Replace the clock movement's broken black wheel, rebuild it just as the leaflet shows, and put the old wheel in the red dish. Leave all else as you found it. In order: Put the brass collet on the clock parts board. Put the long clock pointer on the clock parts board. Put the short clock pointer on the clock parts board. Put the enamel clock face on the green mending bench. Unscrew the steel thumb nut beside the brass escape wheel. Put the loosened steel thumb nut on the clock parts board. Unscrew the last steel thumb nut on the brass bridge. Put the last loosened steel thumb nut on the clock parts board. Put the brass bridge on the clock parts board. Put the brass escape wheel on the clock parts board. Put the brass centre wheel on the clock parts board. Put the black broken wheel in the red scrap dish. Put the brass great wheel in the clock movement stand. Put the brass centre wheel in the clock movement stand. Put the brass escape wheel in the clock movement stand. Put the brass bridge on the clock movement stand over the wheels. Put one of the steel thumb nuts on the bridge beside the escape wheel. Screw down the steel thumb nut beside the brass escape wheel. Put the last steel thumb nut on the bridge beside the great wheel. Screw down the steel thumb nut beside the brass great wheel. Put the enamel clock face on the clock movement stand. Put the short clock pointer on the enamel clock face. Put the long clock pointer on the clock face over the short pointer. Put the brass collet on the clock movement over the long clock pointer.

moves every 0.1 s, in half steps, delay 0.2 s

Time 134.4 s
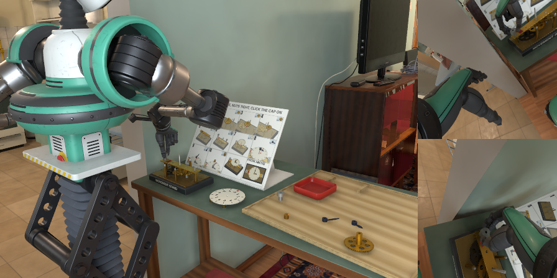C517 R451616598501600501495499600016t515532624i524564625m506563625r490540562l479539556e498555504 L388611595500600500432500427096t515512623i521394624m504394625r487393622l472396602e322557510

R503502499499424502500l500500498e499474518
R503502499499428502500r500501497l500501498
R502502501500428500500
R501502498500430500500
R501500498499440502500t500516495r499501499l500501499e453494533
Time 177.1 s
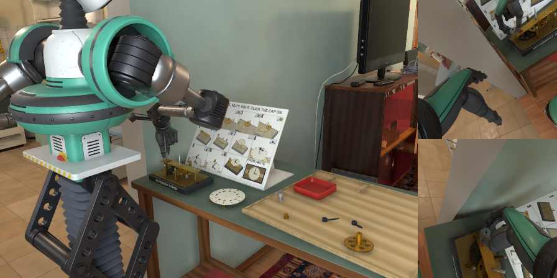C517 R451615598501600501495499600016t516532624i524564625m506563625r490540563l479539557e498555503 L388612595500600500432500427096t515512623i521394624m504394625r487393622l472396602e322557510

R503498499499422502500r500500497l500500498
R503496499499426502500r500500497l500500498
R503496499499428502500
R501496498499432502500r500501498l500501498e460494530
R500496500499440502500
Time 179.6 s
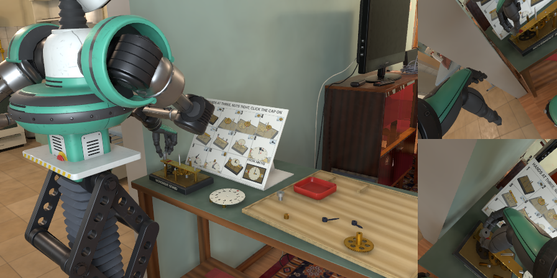C517 R451615599500600503559498580022t515528624i523566625m507564625r490540566l478539559e488558507 L387612595500600500432500427096t515512623i521394624m504394625r487393622l472396602e322557510

Rt500499500m500500499
Rt500504499i500499500m500496499r500500499
Rt501510497i499496498m500492497r500500497l501501498
R501500498500492500500t501516495i499492498m500490497l501501497e512494500
R501500498500474500500i499492498r500500497e529494493
R501500498498448499500t501509498i499495499m500494498r500500497l501501498
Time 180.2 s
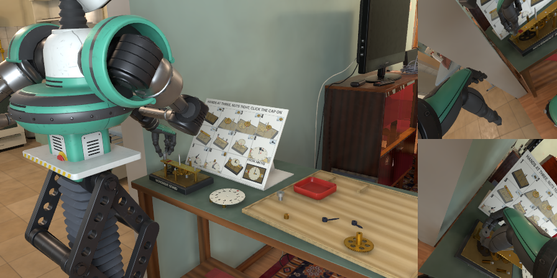C517 R451615598501600502567498574018t515531624i524564625m506564625r490540565l478539559e483559508 L388612595500600500432500427096t515512623i521394624m504394625r487393622l472396602e322557510

R501500498497420501500r500500497l501501498
R501500498497402501500t500510497r500500497l500500498e571474476
R501502498499396502500t500512496i499493498m500494497r500501497l500500498
R501502498499400502500t500513496m500493497l500500498
R501500498499412502500t500514496i499492498m500492497r500501497l500501498
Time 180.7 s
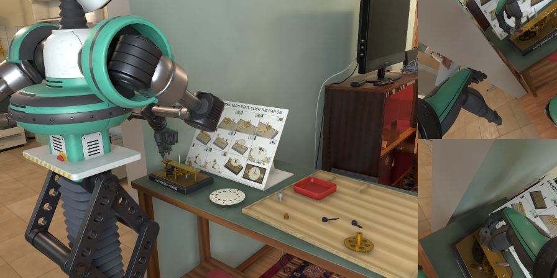C517 R451615598501600501517499599017t516532624i524565625m506563625r490540560l479540555e497555504 L388612595500600500432500427096t515512623i521394624m504394625r487393622l472396602e322557510

R501500498500422500500l500501498e511464513
R501500498500426500500r500501498
R500500500499426502500
R500500500497428501500
R501498498499434502500e457498531
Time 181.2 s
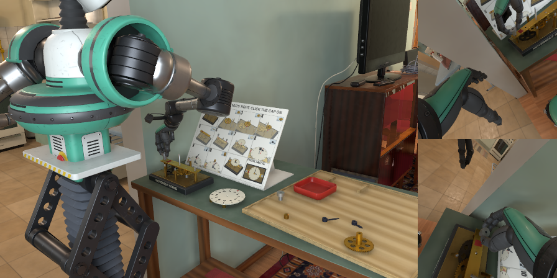C517 R452615599502600502440499580016t515532624i524565625m507563625r490542557l478541552e502547506 L388612595500600500432500427096t515512623i521394624m504394625r487393622l472396602e322557510

R501498498500444500500t501512496i499493498m499493497r500501499
R500498500500466500500t501506499i500497499m500497499
R498500499500490500500t501500500i500501500m501500500r500499500
R499500497500510500500t500499500m500501500r500499500
R501500498500522500500t500499500i500502500m500502500
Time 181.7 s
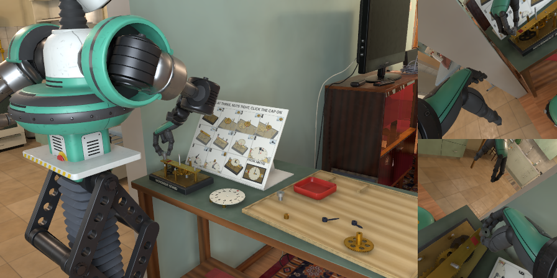C517 R452615599500600502408500538017t515532624i524564625m506563625r490543556l478541551e492547512 L387612595500600500432500427096t515512623i521394624m504394625r487393622l472396602e322557510

R501500498500540500500t500499500i500503500m500502500
R503502499500562500500t500497500i500504500m500504500e549486475
R501500498500572500500t500493500i500505500m500508500r500499502l500499501
R497500498502574501500r500499506l501498505e529500477
R497500498502574501500t500495500m500503500r500499505l500499504e510532474
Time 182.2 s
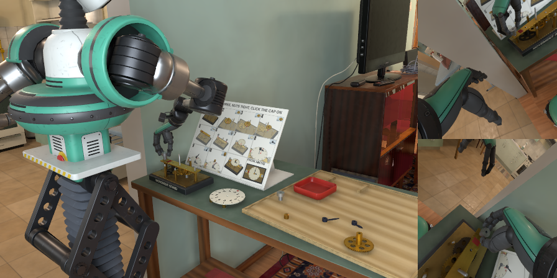C517 R452615599501600501423500564023t515529624i524568625m507567625r490542556l478541551e499546508 L388612595500600500432500427096t515512623i521394624m504394625r487393622l472396602e322557510

R497500501502574501500
R499500502500576500500r500501504l500500502
R499500502502576501500t500502500i500499500m500499500r500500505l501499504
R499498502503576499500t500506500i500495500m500495500
R500498500500576500500t500505500m500495500
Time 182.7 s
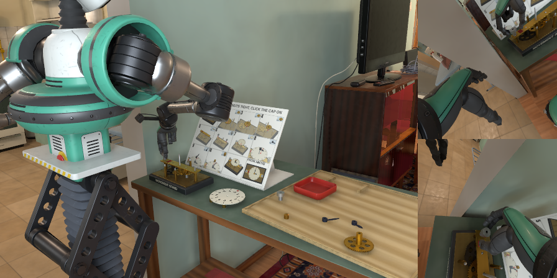C517 R451615598500600501481499598035t515522624i524572625m506572625r490540562l478540556e502551503 L388612595500600500432500427096t515512623i521394624m504394625r487393622l472396602e322557510

R498500499500576500500t500505500i500495500m500495500
R498500499500574500500t500504500i500495500m500495500e444514526
R498500499498562499500t500504500i500495500m500495500
R501500498498546499500t500504500i500494500m500495500
R501500498498514499500t500503499i499498499m500498499
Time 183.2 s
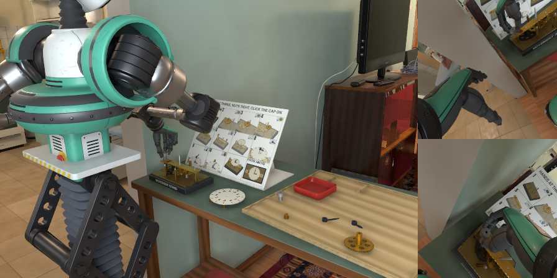C517 R451615598499600503549498587022t515529624i524565626m507566625r490540566l479539559e490557506 L388612595500600500432500427096t515512623i521394624m504394625r487393622l472396602e322557510

R501502498498476499500t501509497i498495498m499495497r500500498l500501498
R502502497498440499500t502516495i498492497m499493496r500500497l501500497
R502500497498412499500t502516495m500493497l501500497e569480475
R503500499498398499500i499490497m500493497r500500497l501500497
R503500499498396499500t498513496m500493498r500500497
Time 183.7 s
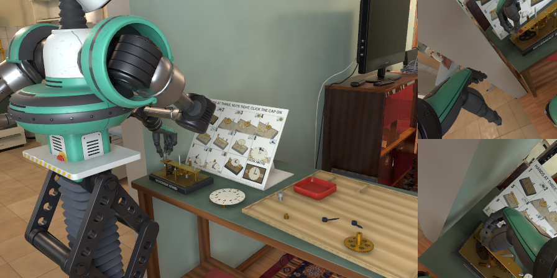C517 R451615599500600502546498589017t516532624i524564626m506563625r490540564l479539558e491558506 L387612595500600500432500427096t515512623i521394624m504394625r487393622l472396602e322557510

R498498499499404502500t493513496i498489497l500500498
R497498498499414502500t490512496m501496499r499500497l500500498
R501498498500422500500
R503498499500432500500t488511496r500501497l500501498
R503496499499444502500t486511496i499492497m501493497
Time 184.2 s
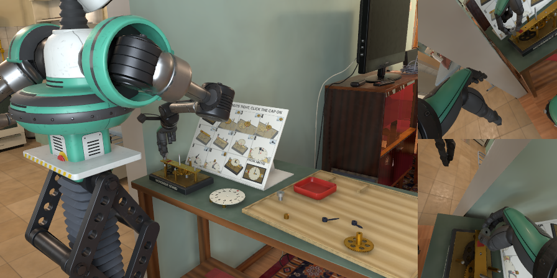C517 R451615598501600501460499592013t523534623i523563625m505562625r490540560l479539554e503549504 L388612595500600500432500427096t515512623i521394624m504394625r487393622l472396602e322557510

R504494500501462503500
R510490503t495513495i499494498m500491496r500501498l500501499
R509488505500496500500
Re504486505
Rt496509497m500489496r499501499l500501499
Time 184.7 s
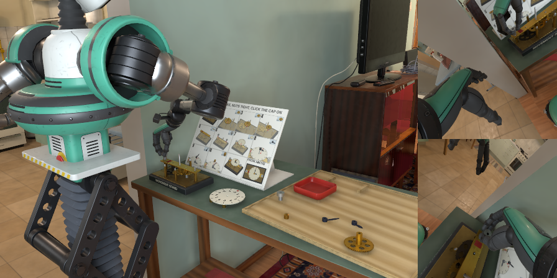C517 R450615598500600502426499567010t522536623i523559624m506564625r490541557l479540552e500549506 L387612595500600500432500427096t515512623i521394624m504394625r487393622l472396602e322557510

hold
hold
R507498504
R507502504i500496499m499490496r500501500
R508502502500504500500t498504499i500498500m500496499
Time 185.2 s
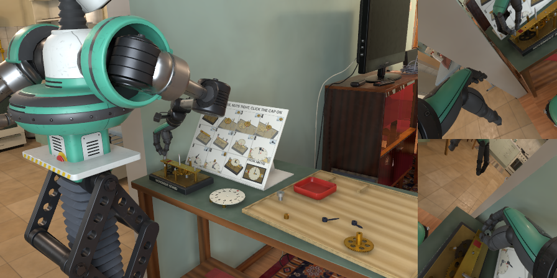C517 R451614598500600502426499567008t522537623i523557624m507564626r490542556l478542551e500548507 L387612595500600500432500427096t515512623i521394624m504394625r487393622l472396602e322557510

R508502502t499500500i500501500m500501500r500499500
R507502504500510500500t500499500i499502500m500501500r500499500
R507502504500518500500t499498500i499502500m500502500
R506502501500534500500t499497500i500502500m500502500
R504502500501550498500t498496500i500503500m500504500
